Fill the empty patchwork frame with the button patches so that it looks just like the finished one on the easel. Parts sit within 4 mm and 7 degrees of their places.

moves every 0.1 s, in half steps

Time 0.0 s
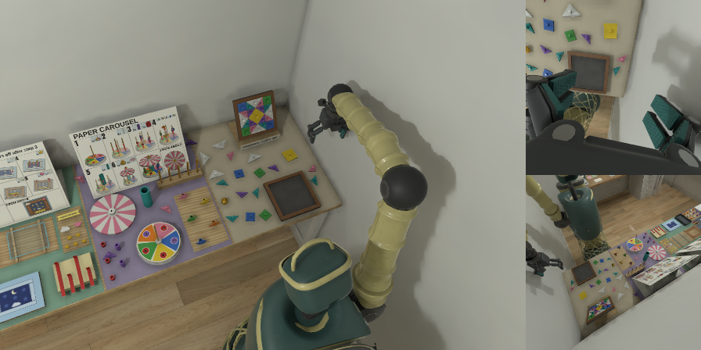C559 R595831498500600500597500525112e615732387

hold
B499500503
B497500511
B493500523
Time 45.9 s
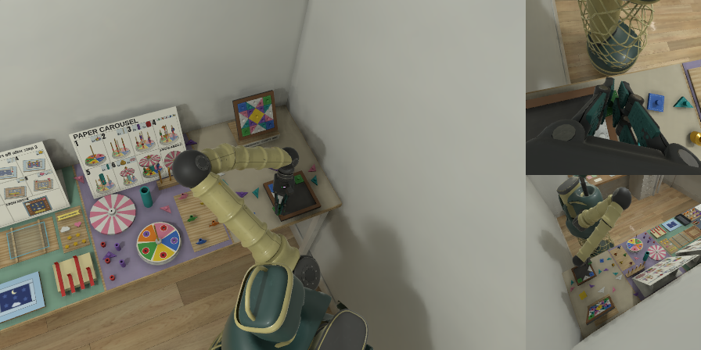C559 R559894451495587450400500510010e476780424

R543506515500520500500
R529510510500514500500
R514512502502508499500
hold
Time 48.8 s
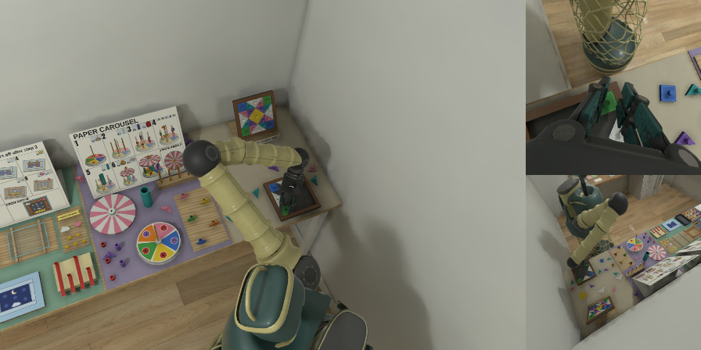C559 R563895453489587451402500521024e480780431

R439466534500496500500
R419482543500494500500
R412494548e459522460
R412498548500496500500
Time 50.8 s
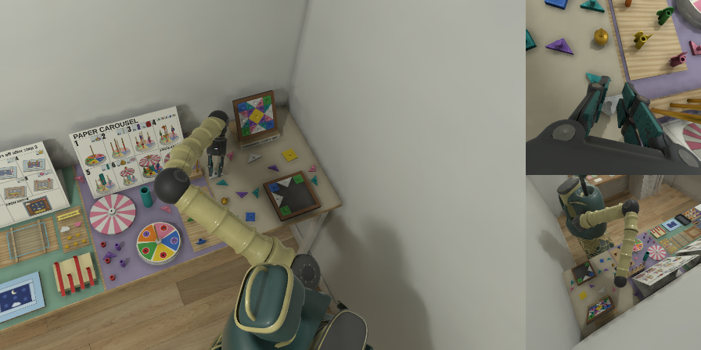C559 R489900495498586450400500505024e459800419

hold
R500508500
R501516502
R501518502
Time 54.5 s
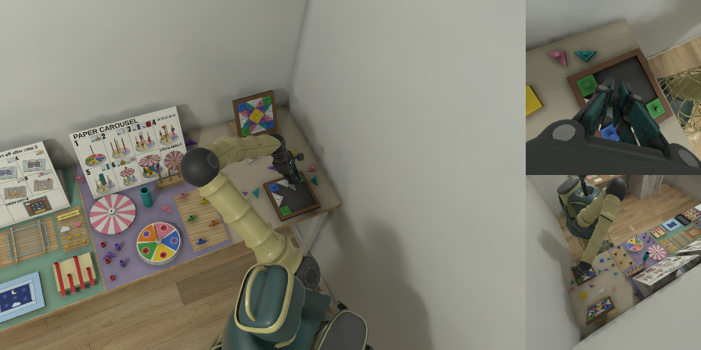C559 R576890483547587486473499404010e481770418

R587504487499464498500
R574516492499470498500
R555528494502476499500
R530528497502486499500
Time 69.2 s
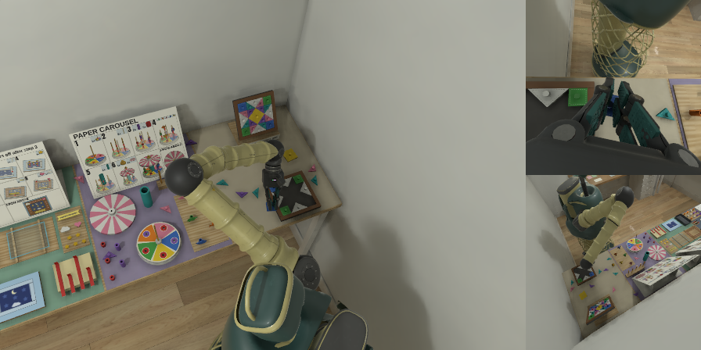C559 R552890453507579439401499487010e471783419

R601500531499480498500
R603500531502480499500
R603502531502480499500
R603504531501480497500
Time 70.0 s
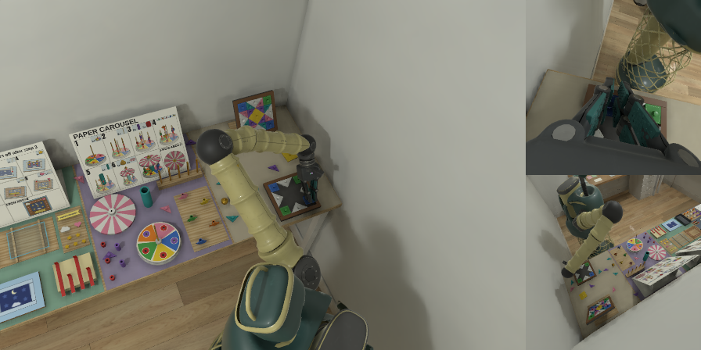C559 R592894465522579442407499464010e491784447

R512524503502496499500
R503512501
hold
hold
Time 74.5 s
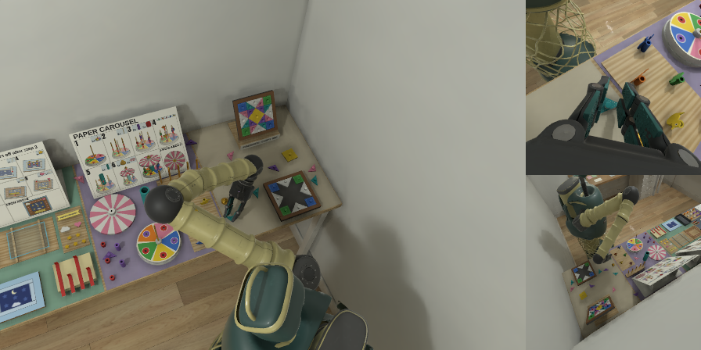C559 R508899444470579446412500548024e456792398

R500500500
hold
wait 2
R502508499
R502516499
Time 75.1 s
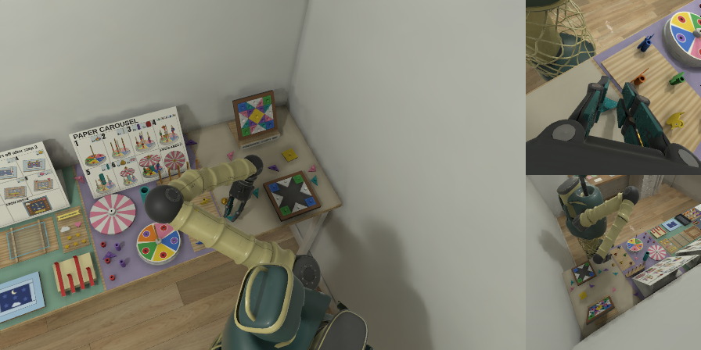C559 R509900444470579446412500548024e456793399

R500516500
R500512500
R502508499
R503506501
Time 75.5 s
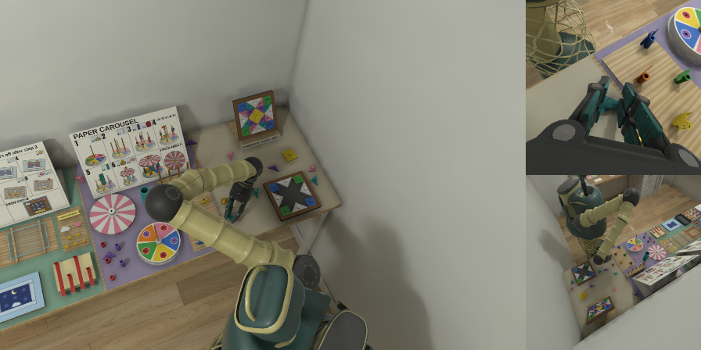C559 R509903443470579446412500548024e455794400

hold
hold
R499500498500500500476
hold
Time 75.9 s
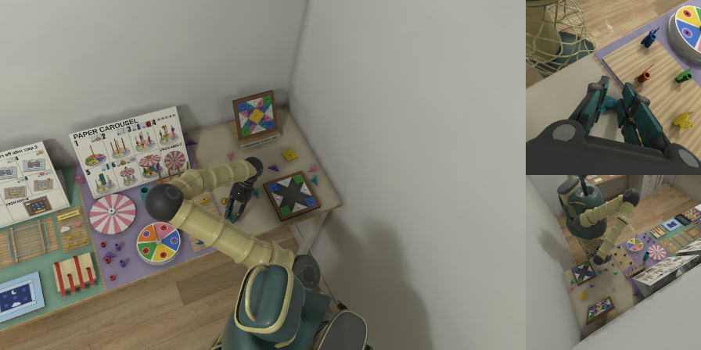C559 R509903444470579446412500548022e455794401

hold
hold
hold
hold
R500486500e498498492
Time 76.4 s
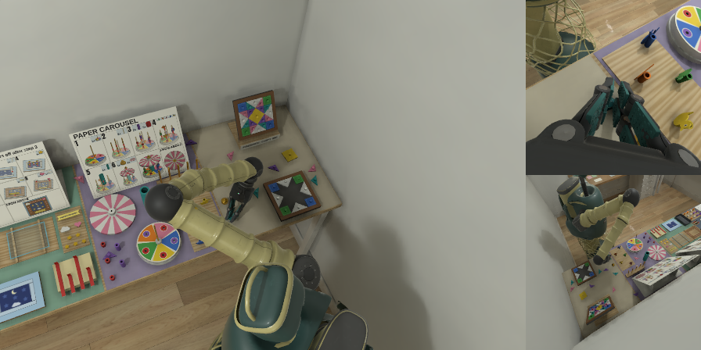C559 R509903444470579446412500548011e455795401

R502470499500498500500
R512454501500488500500
R528446507500478500500
R548452517500470500500
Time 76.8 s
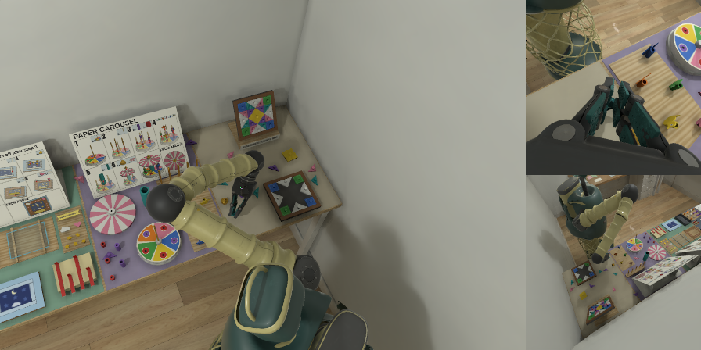C559 R513893445476579444407499538011e458789398

R566464522497464499500
R574482525497460499500e519492540
R574496525499460498500e514500540
R570500522499460498500e513500536
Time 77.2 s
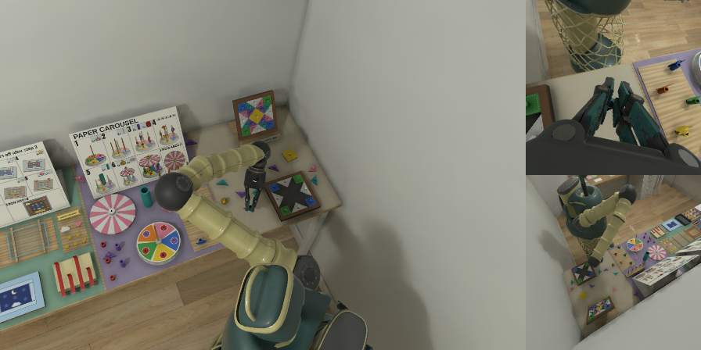C559 R527890450491579439401499514011e463786406

R568500523500460500500e514496533
R568500523502460499500e513498527
R568502523502460499500e511500523
R570500522501460497500
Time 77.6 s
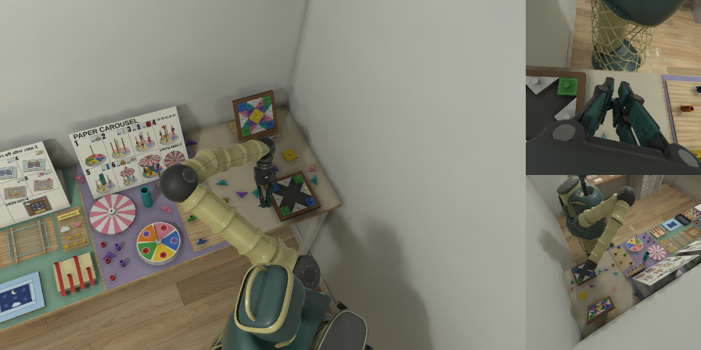C559 R544890455511579439402499481011e466785412

R574500525501460497500
R576504526500460500500
R576510526500462500500
R563520521501468497500
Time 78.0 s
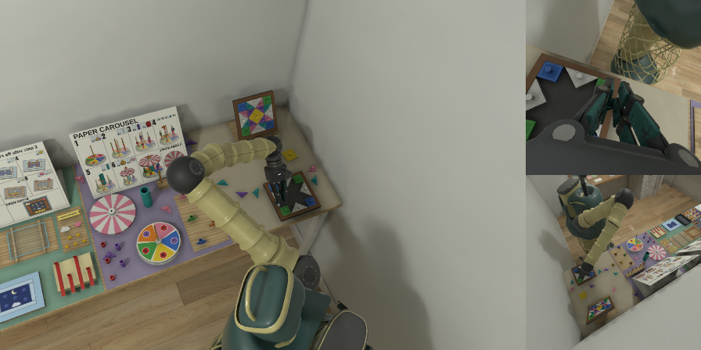C559 R560891461527579445411499455011e470784419

R544528514501474497500
R523528507502484499500
R507524501502492499500
R501514497500496500500
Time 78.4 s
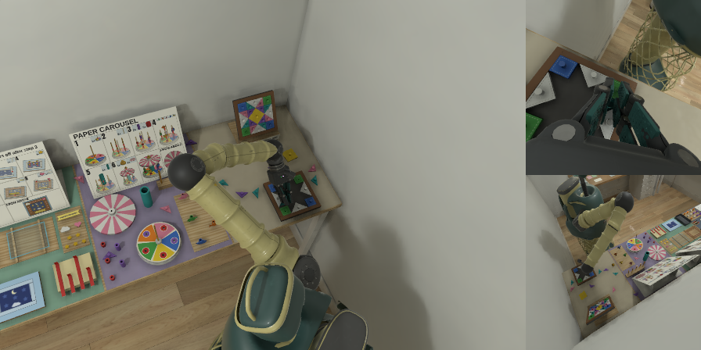C559 R564896462533579448416500446011e471786423

hold
hold
R500500500
R500504500
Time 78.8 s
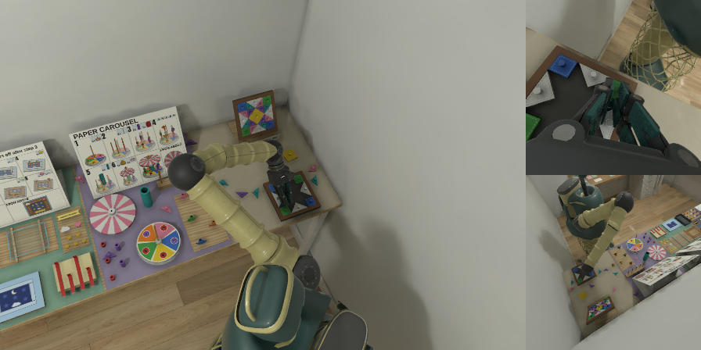C559 R564897462533579448416499446011e471786423

R500508500
R503508501
R503508501
R500508500
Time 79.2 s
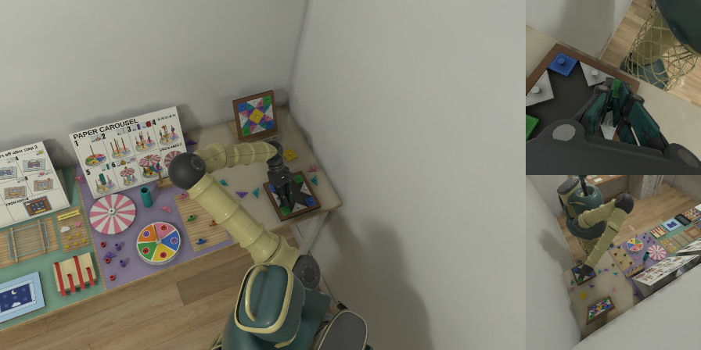C559 R565899463533579448416499446011e471787425

R499506498
R498506496
R499506494
R497506495
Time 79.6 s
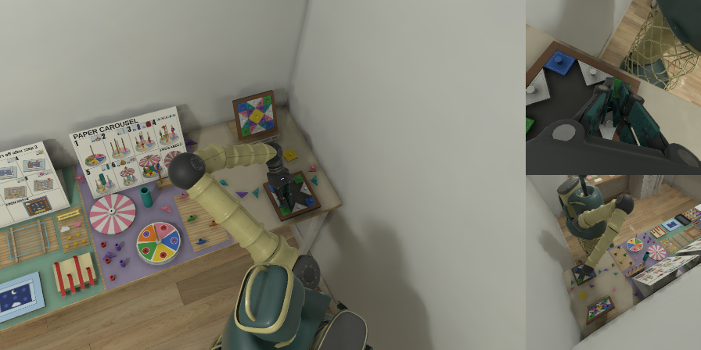C559 R565900462533579448416499446011e470788425

R499504498500500500514
R500502500500500500508
hold
hold
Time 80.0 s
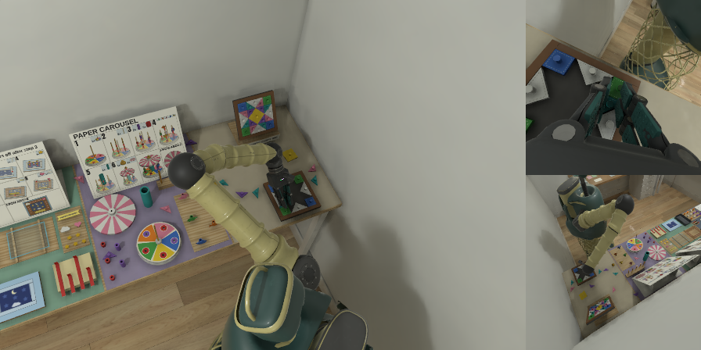C559 R564901462533579448416499446019e470788425

hold
hold
R499484498
R498468501502500499506
R486456513503494501500
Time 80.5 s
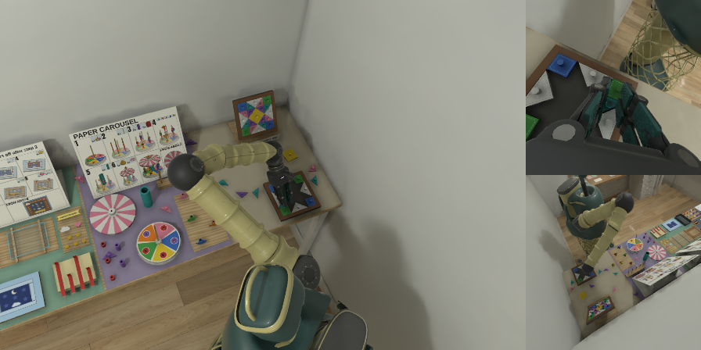C559 R564898462533579448416500446020e470787423

R472454529501488502500
R454464548501484502500
R442480563503482501500
R434492571504480503500
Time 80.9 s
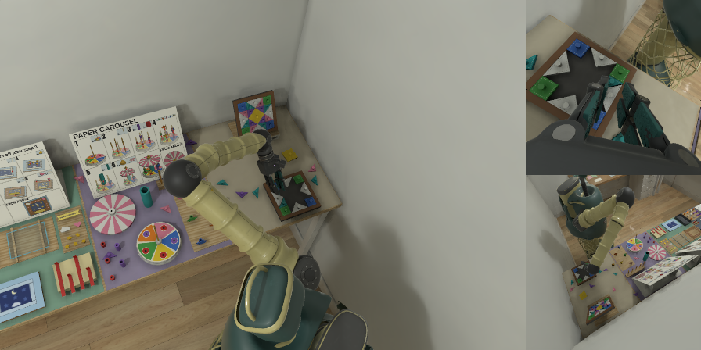C559 R553890474539580455424500435025e468785416

R433498569504478503500
R435500569504476503500
R432500570504476505500
R432500570504476505500
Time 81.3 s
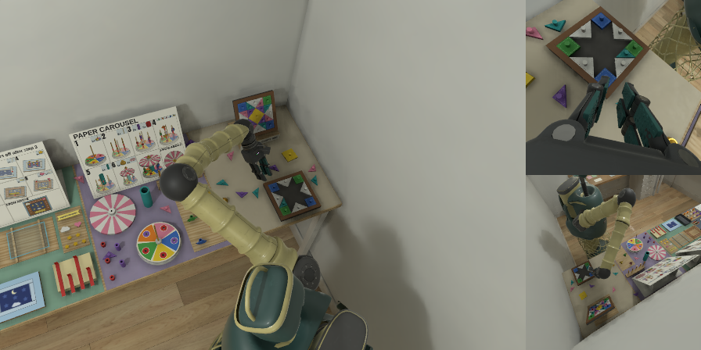C559 R539889489544582464437500422025e466787414

R434500571503476505500
R434502571503476505500
R435502573504476505500
R433504569504476505500
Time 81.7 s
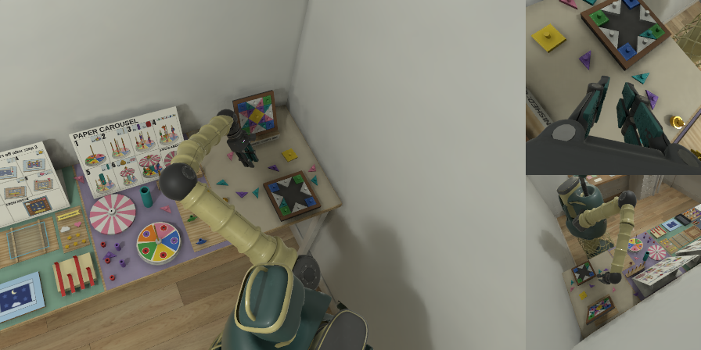C559 R524890505547584474452500412025e465789416

R434504567503478505500
R435510569503478505500
R439518567503480505500
R452532552502484504500
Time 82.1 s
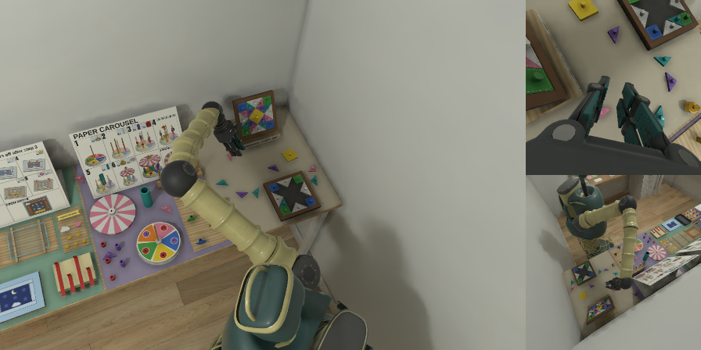C559 R510892520548586482466499406025e465793421

R470542534502488504500
R485540516502492504500
R496526506
R498512501
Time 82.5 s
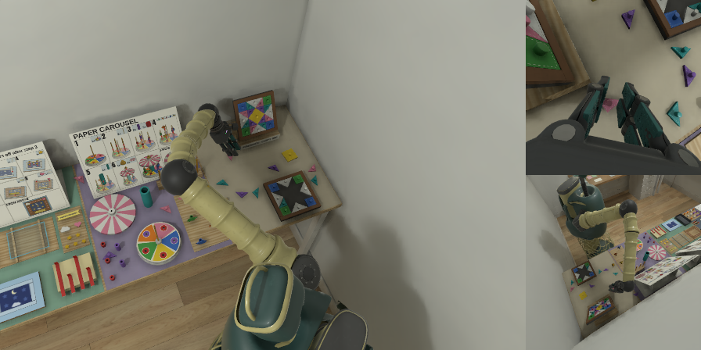C559 R507900523548587485470499404025e464797425

hold
hold
hold
R501508497
R501516497
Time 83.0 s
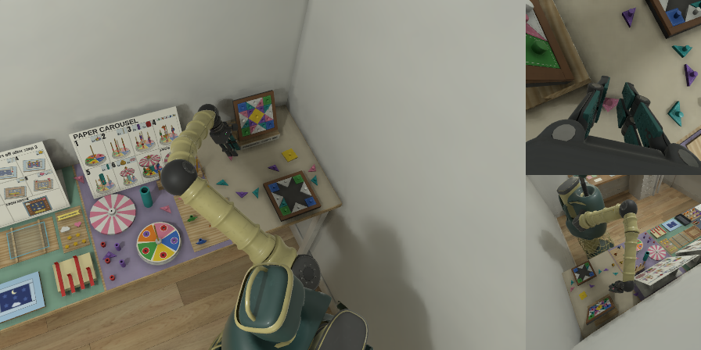C559 R507901523547587485471499404025e464798425

R502516499
R502510499
R502504499
R500502500
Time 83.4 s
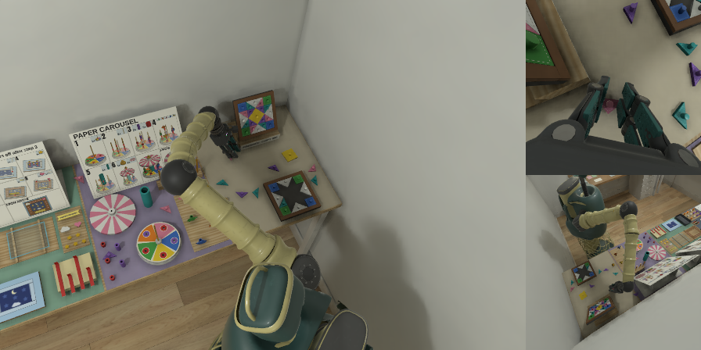C559 R507903523548587485471499404025e464799426

R500500500500498500475
R499500498
hold
hold
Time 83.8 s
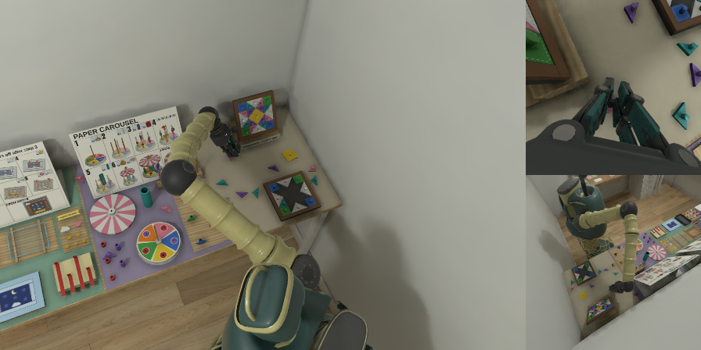C559 R507904523548587485471499404010e464799425

hold
hold
R500486500
R502468499
R510450489500502500500
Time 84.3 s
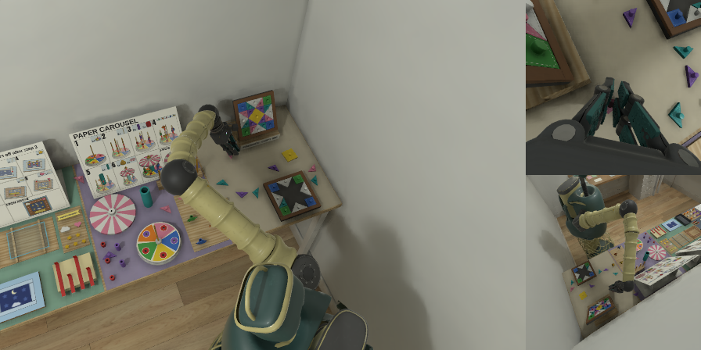C559 R508899523548587485471499404010e464797424

R526444475500504500500
R547454453500506500500
R567470435500506500500
R576484426499506498500
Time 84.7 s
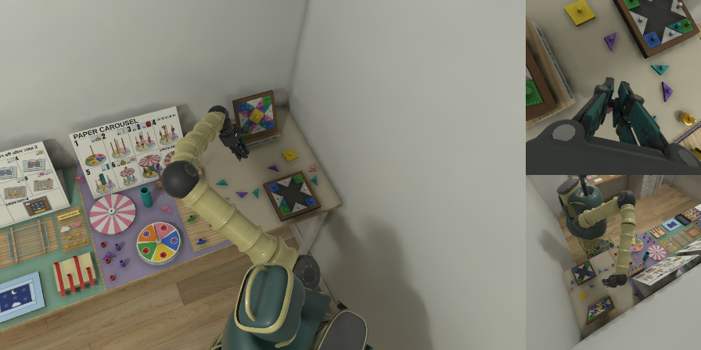C559 R519891512546587484468500405010e466788417

R576494426499506498500
R578498427499506498500
R581496428499506498500
R580496426500508500500
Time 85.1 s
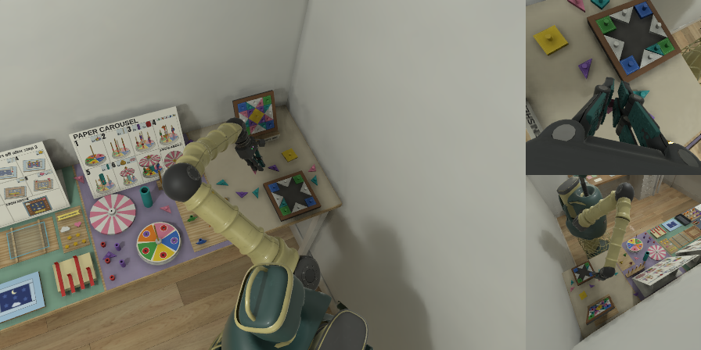C559 R536890496546587482463500407010e468781411

R577498424500508500500
R577500425499506498500
R578500427499506498500
R577500425499508498500
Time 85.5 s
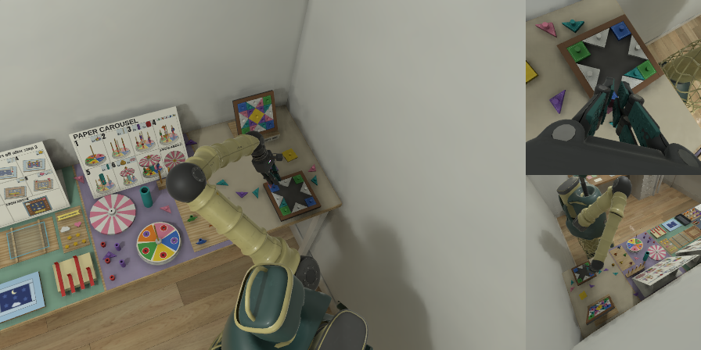C559 R553890480545587479458500409010e472774407

R577502424499508498500
R577504424499506498500
R575508429499504498500
R561518442499504498500
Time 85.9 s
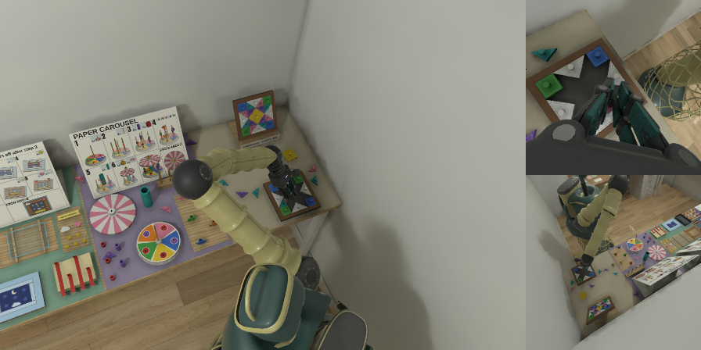C559 R570892464544587477454500411010e477769407

R543528460
R521528479499502498500
R507522492500502500500
R501512497
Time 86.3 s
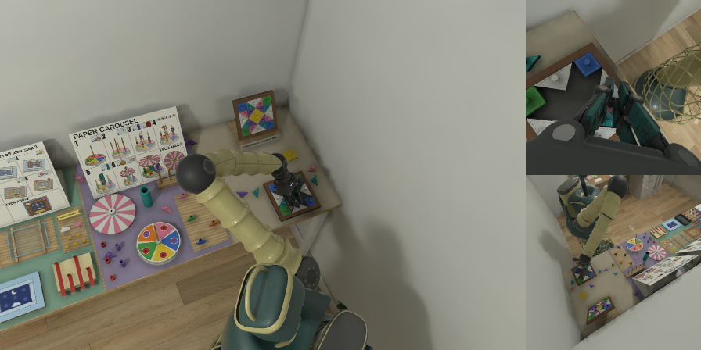C559 R574897460544587476453500412010e479770412

hold
hold
hold
R500502500
R501506502
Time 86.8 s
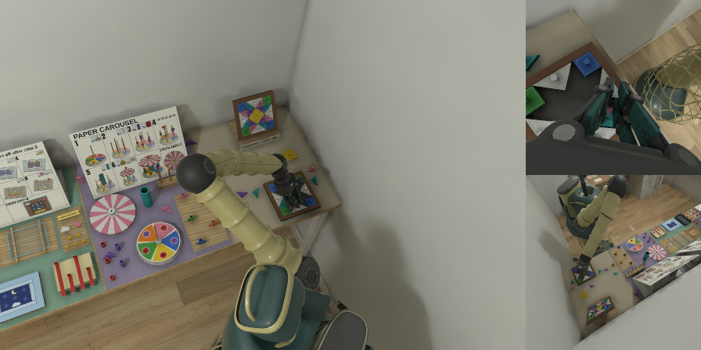C559 R574898460544587476453500412010e479770413

R501510502
R502510499
R501508497
R499506494
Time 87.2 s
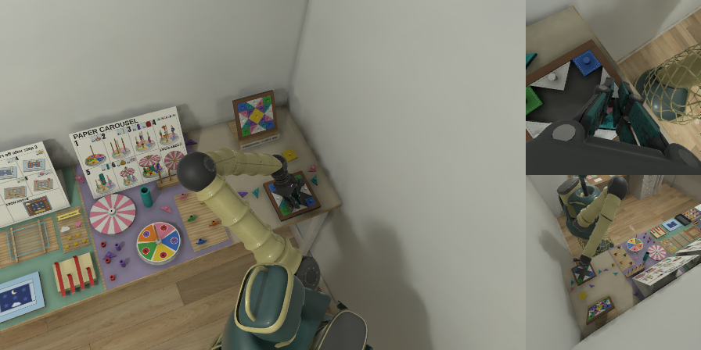C559 R574900460544587476453500412010e479771415

R501504493
R500502491
R501502493
hold
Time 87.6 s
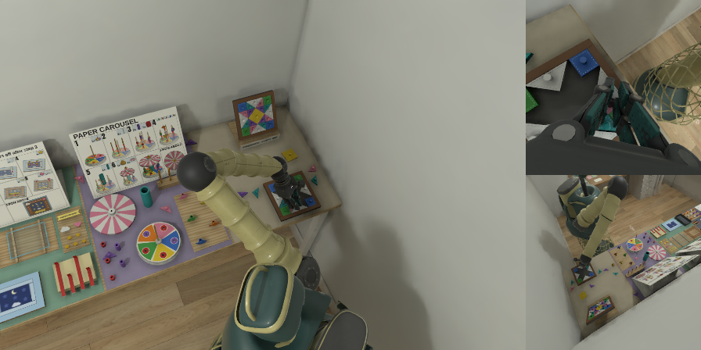C559 R574900458544587477453500412010e479770415

R501502497500500500514
R501500497500500500509
R499500498
hold
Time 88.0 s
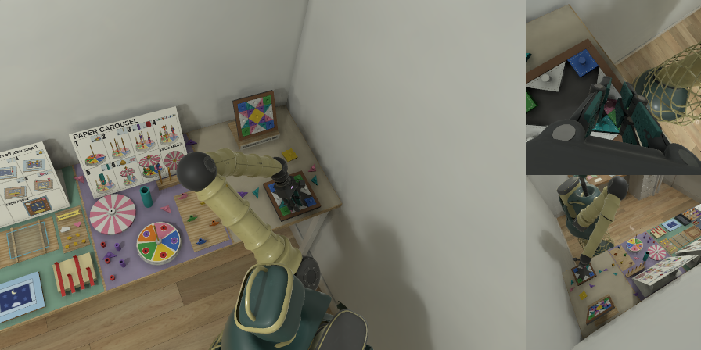C559 R574901458544587476453500412019e479770415

hold
hold
R502484499
R504468503500498500505
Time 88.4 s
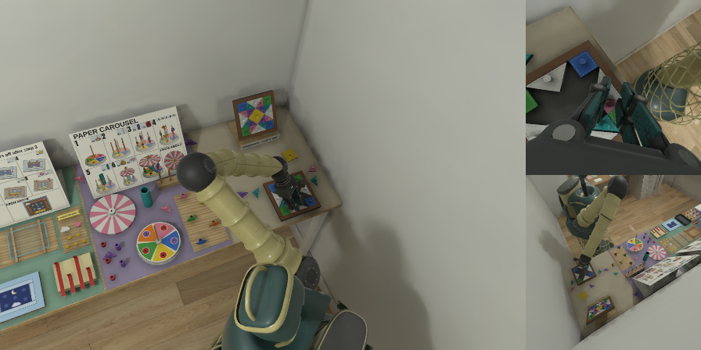C559 R575899458544587477453500412020e479770414

R514454515499492498500
R527450534498486496500
R539466554497480495500
R547484566497476493500
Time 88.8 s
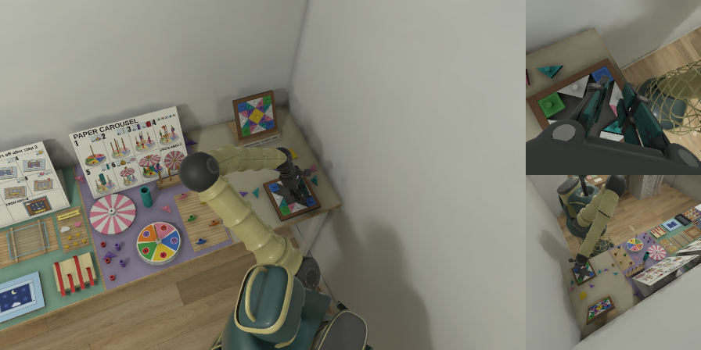C559 R581890467549585481464500407025e482767413

R551494571497474493500
R551498571498474492500
R551500569500472491500
R549502570501472493500
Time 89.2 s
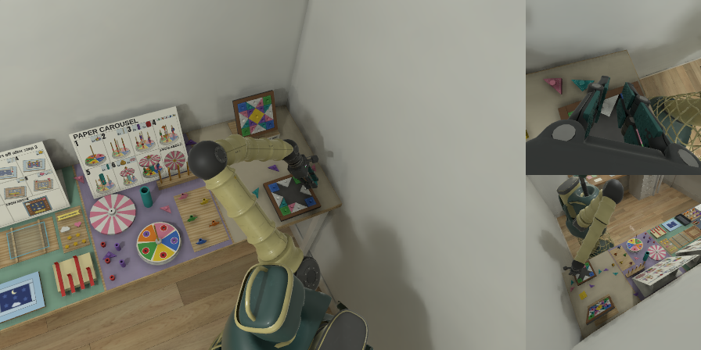C559 R592890482556582490483499401024e487769424

R548506568499474494500
R546514564501474493500e529510552
R536530552501478493500e524518551
R523540535502482495500
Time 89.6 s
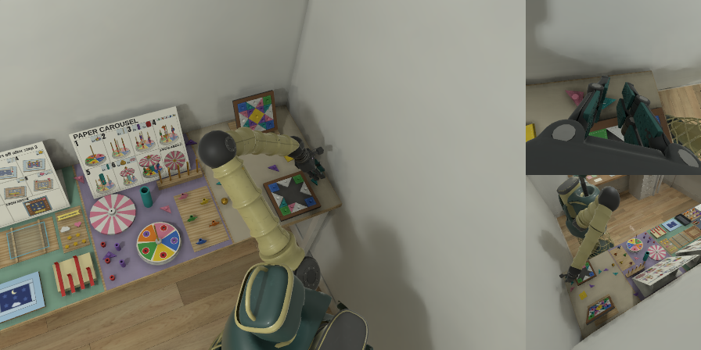C559 R601894495560580499500499400024e493771436

R510538517
R503526505501494497500
R499512498
hold
